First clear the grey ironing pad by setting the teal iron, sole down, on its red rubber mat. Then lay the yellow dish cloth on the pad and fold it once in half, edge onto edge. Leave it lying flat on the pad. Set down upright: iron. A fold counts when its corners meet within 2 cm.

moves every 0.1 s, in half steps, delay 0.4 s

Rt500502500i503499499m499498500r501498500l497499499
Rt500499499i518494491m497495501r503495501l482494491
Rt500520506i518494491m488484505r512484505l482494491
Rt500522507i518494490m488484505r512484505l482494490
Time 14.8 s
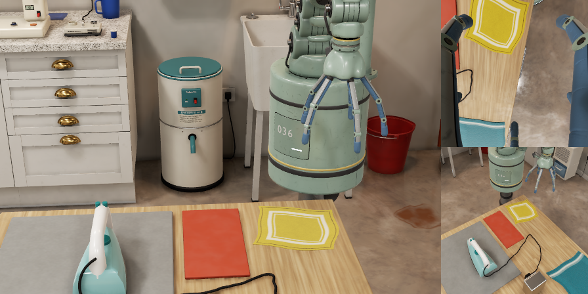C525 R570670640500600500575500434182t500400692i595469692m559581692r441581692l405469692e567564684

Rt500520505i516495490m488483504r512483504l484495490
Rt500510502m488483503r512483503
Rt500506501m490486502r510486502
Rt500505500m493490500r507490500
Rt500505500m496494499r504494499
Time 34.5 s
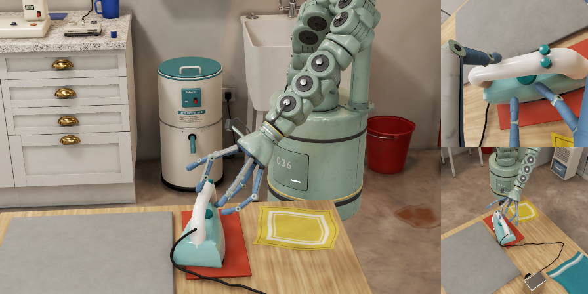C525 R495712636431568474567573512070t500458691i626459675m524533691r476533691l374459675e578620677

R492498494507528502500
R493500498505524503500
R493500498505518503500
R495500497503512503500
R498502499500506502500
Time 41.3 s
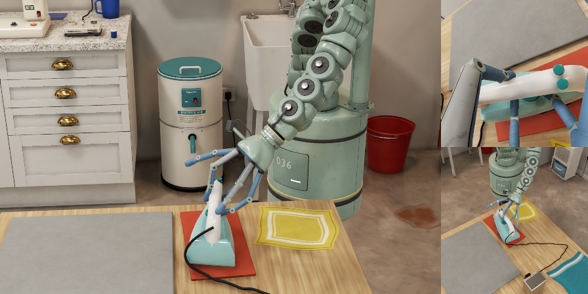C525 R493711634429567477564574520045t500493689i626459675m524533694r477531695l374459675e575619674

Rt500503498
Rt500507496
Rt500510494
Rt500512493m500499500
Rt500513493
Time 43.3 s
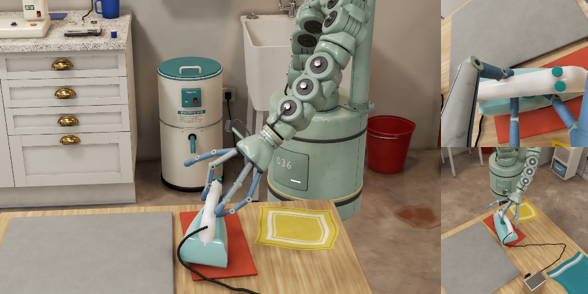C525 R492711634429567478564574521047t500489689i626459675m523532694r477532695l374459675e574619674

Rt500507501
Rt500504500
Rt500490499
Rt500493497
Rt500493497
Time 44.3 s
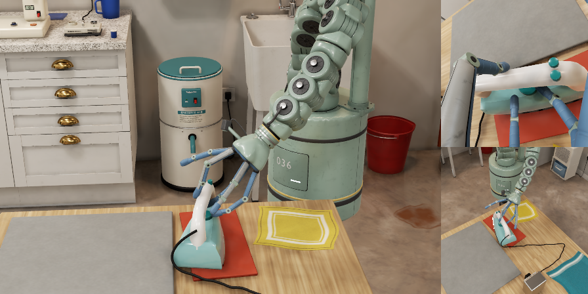C525 R491711633429567477564574521056t500476692i626459675m524532694r477532695l374459675e573619674

Rt500492502m501501498r499501497
Rt500498501
Rr499501499
hold
Rt500501500m500500499
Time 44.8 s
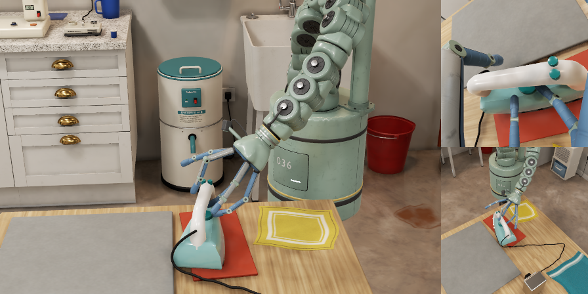C525 R491711633429567477564574521068t500458691i626459675m523532693r477532694l374459675e573619674

hold
R502500500500504500500r500500499
R502500500502512500500
R500498498504518501500
R498498500504524501500
R500498500504528501500
R500498498504532501500
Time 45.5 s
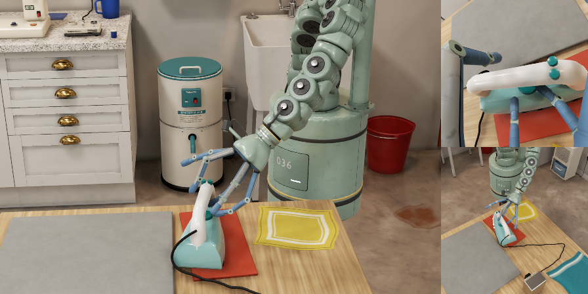C525 R491711634429567479564574519070t500459691i626459675m524533691r476533692l374459675e572618673

R500500498504534501500
R498500500506534501500
R499502502506530501500
R498500500504524501500
R499500502502518501500
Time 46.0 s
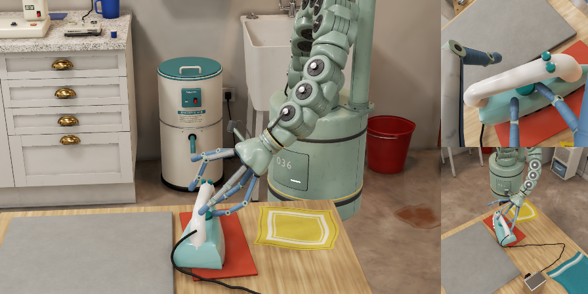C525 R491711635426567501567574505070t500459691i626459675m524533691r476533691l374459675e565619664

R499502502502512501500
R500500498500506502500
hold
hold
hold
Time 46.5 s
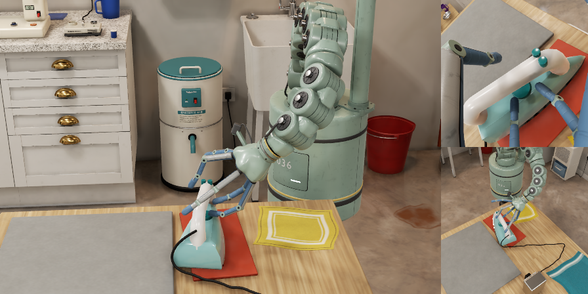C525 R490711637429567521567574493070t500459691i626459675m524533691r476533691l374459675e560624657

Rt500514500m493490500r507491500
Rt500509503m496494503r504494503
Rt500509503m496494503r504494503
Rt500512500m494492501r505493501
Rt500516498m492490499r507490499
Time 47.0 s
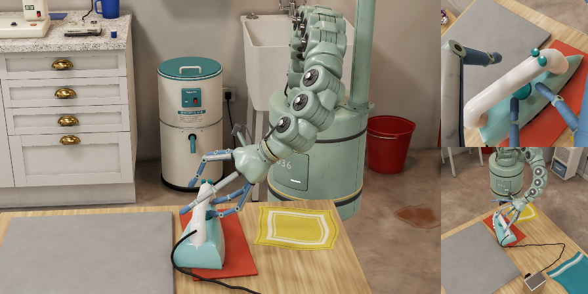C525 R491711636429567522567574492063t500463691i626459675m522531691r478531691l374459675e560624656

Rt500515498m492489499r508489499
Rt500510498m492489498r508490498
Rt500516496m492488497r508489498
Rt500519495r508488497
Rt500520494m493490497
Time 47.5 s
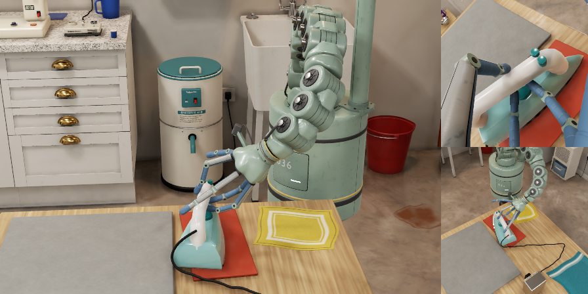C525 R490711637429567522567574492030t500482693i626459675m514519694r487518693l374459675e560624656

Rt500524490r507490496
Rt500525489
R500498500t500525489m493490496r506490496
R502486500
R504474499
R504464499500496500500t500505498
R506462499500492500500t500505498m489487495r510488495
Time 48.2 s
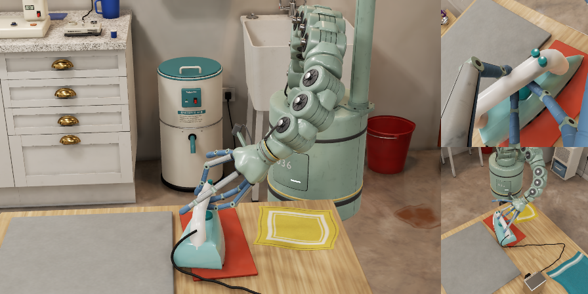C525 R490711637429567522567574492026t500484693i626459675m513518695r488516695l374459675e560624656

R516466496500488500500t500507497m489487495r511487494
R523478492500482500500t500511495m490488495r510487494
R525492492500476500500t500514494m490488495r510488494
R525498494500472500500t500517493m489488495r511488495
R525496494498474500500
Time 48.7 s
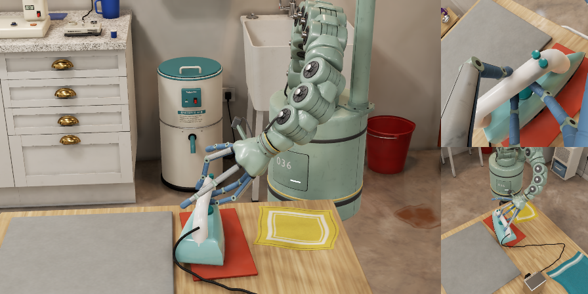C525 R491705636428567520567574494029t500485693i626459675m515520695r487518695l374459675e563619660

R522496499500478500500
R518498496500484500500
R512496499500490500500
R508494498500494500500
R504494499
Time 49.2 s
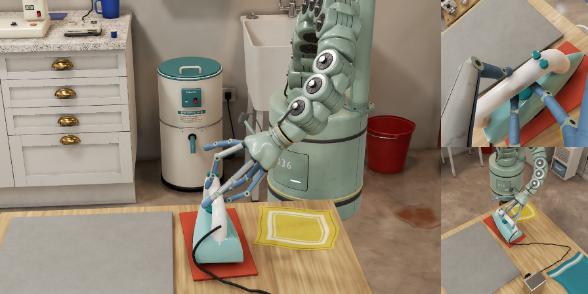C525 R497705633426567503567574509028t500487692i626459675m515520695r487519696l374459675e571615666

hold
R502494501
hold
hold
hold
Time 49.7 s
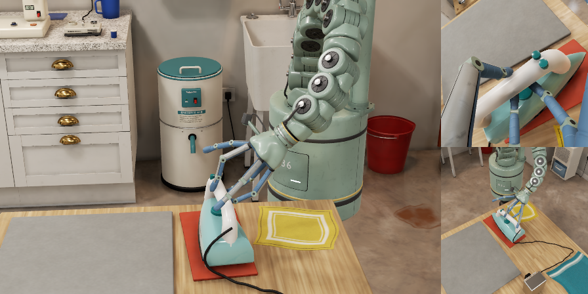C525 R499705633426567498566574514028t500487692i626459675m515520695r487519696l374459675e573615668

R504492501
hold
hold
hold
R498500499501502496500
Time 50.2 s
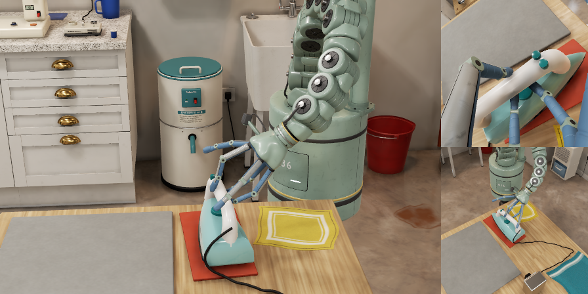C525 R499705633426567498566574514028t500487692i626459675m515520695r487519696l374459675e573615668

R493504498501504494500
R491506498501504494500
R496504501501504496500
R499504502
R500506500
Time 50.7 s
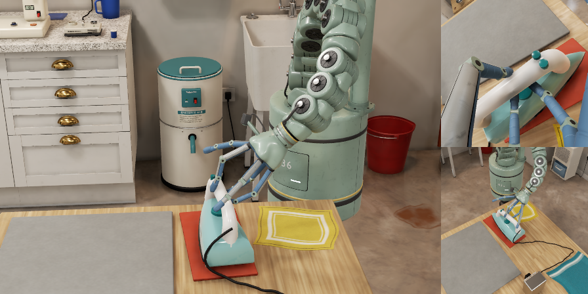C525 R498706632427569499568572513028t500487692i626459675m515520695r487519696l374459675e571615667

R502504500
R502504501
hold
R502498501
hold
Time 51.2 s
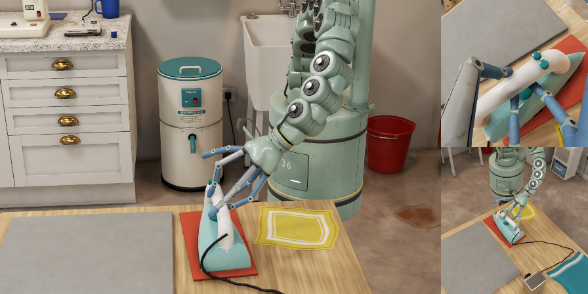C525 R497709632429570501570571512028t500487692i626459675m515520695r487518696l374459675e568616665

hold
Rt500495500m499499499r500500499
Rt500491498m507510500r493509500
Rt500493497r494508499
Rt500490498m506509499r494508499
R498506500t500484501m505508499r493509499
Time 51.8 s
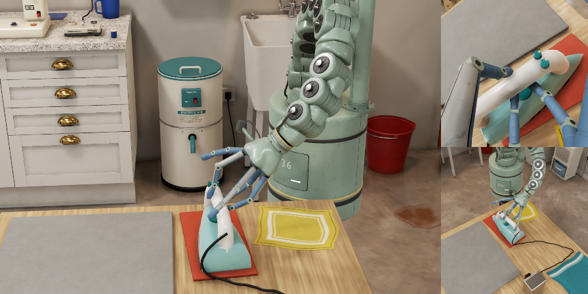C525 R497710633429570501570571512029t500485692i626459675m515521695r487518696l374459675e568617665

Rt500481502m503504498r495507498
Rt500488502m501501498
Rm499499498r499501498
hold
Rm500500499
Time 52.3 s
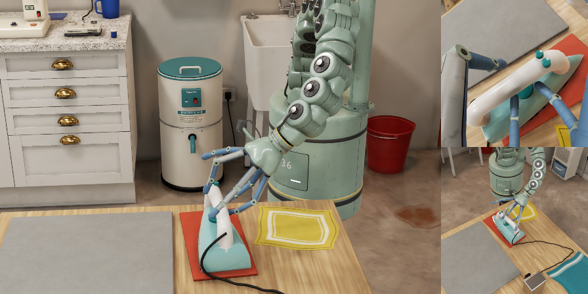C525 R497710632429570501570571512067t500463691i626459675m525534694r476532694l374459675e568617665

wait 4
R498502500
hold
hold
hold
R512488499
R525476500
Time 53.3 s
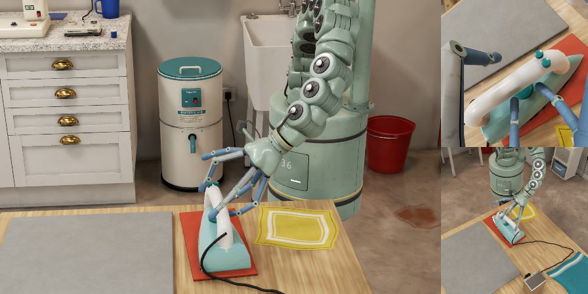C525 R497710633429570501570571512070t500458692i626459675m524534692r476533692l374459675e568617665

R535464500
R541456498
R543450498
R539448501
R531458501
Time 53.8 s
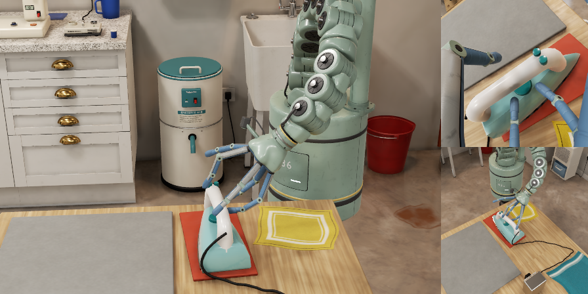C525 R502706633429570501570571512070t500458692i626459675m524534692r476533692l374459675e572614667

R522470497
R512484497
R504494499
hold
hold
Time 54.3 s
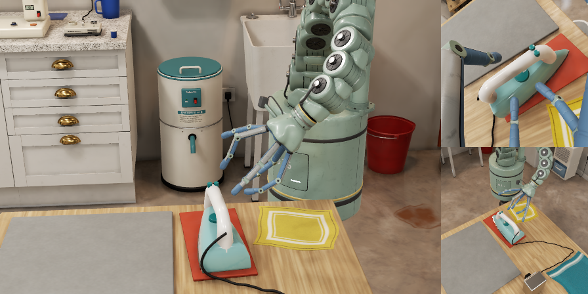C525 R511694632429570501570571512071t500458692i626459675m524534692r476533692l374459675e578606671

Rt500514500i492502506m509513500r491512500l508502506
Rt500509503i482506511m512516501r488516501l518506511
Rt500509502i482506510m512516500r488516500l518506510
Rt500512500i482506509m512516499r488516499l518506509
Rt500515499i481506508m510514499r489514499l519506508
Rt500515498i481506507m507510499l519506507
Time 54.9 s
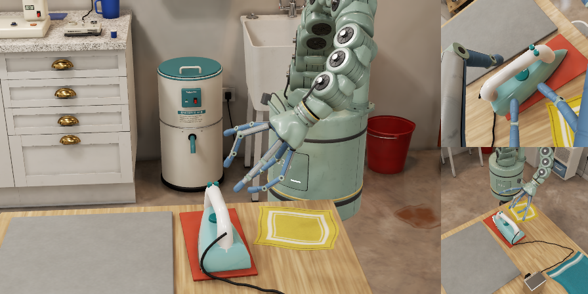C525 R511693632429570501570571512082t500468693i617462681m532545692r468544693l383462681e578605671

Rt500512499i482506506r497505500l518506506
Rt500507499i486505503l514505503
Ri490503502l510503502
Ri492502500l507502500
Ri493502500l507502500
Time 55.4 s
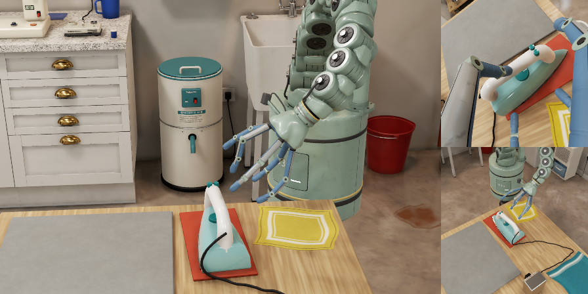C525 R511693632429570501570571512099t500489692i586472694m546563691r454563692l414472694e578605671

Ri494502500l506502500
R500500500498502500500i493502500l507502500
R507500504491510498500i494502499l506502499
R518498508481520498500i494502499l506502499
R530496513468534497500i494502499l506502499
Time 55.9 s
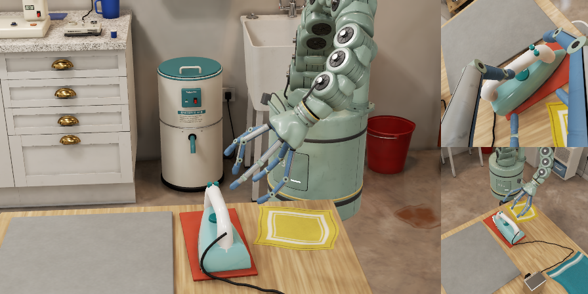C525 R511693632429570501570571512098t500491692i571477695m546564691r454564692l428477695e578605671

R540496519460544497500i494502499l506502499
R547498524452554495500i494502499l506502499
R552500527447562494500i494502498l506502498
R554502526445566495500i495502498l506502498
R552504527443568495500i496501499
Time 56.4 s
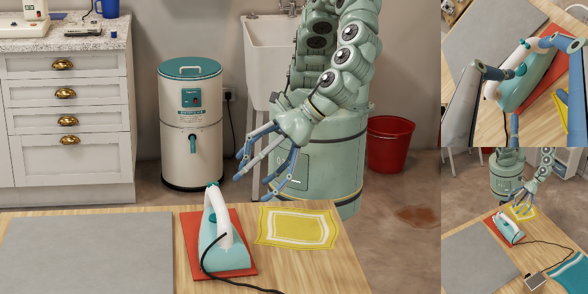C525 R517692635430572502570568480098t500491692i561480694m546564691r454564692l439480694e583604674

R549510525445568495500
R547518526447568494500i499500500
R544528522448570496500
R544534522448570496500
R542538521450570496500
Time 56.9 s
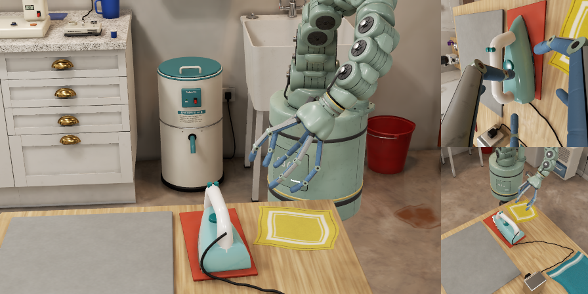C525 R532694642435576503539537415098t500491692i553483692m546564691r454564692l447483692e593603681

R540540521450572496500
R540544519450572496500
R540546519450570496500
R537552518450570498500
R532558515452572497500
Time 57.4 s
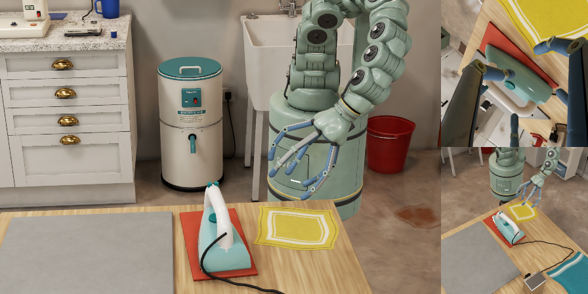C525 R544703649440580506476489404098t500491692i553483692m546564691r454564692l447483692e602609685

R526564512458568496500
R521566511462562497500
R519566510465558498500
R518564508465556498500
R514554507468548497500
